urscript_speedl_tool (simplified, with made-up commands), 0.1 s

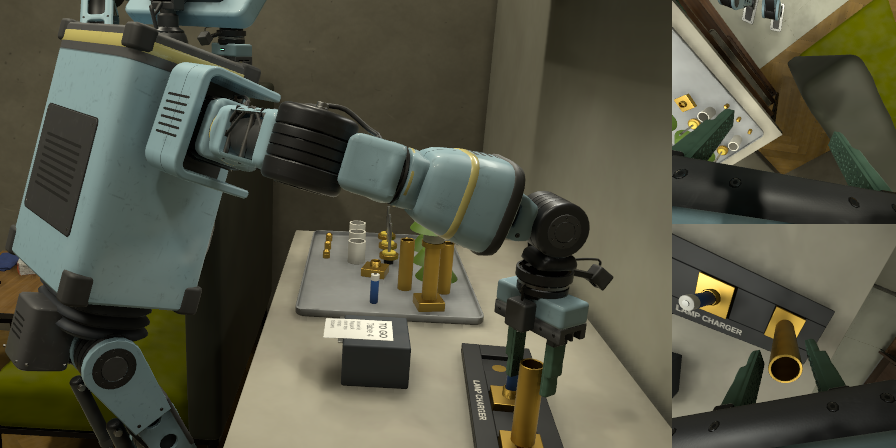R 272 430 799, 0 100 0, 51 0 -86, 49. L -246 170 1667, 0 100 0, -64 0 77, 110. Base. Camera 1382, 1 28 96, 100 -4 0

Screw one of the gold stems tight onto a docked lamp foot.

right: speedl(in_tool([0.000, 0.000, 0.000, 0.00, -0.01, -0.60]), a=5)
right: rq_move(142)
left: speedl(in_tool([0.000, 0.000, 0.000, 0.00, 0.00, 0.00]), a=5)
left: rq_move(0)
set_base([0.000, 0.000, 0.00])
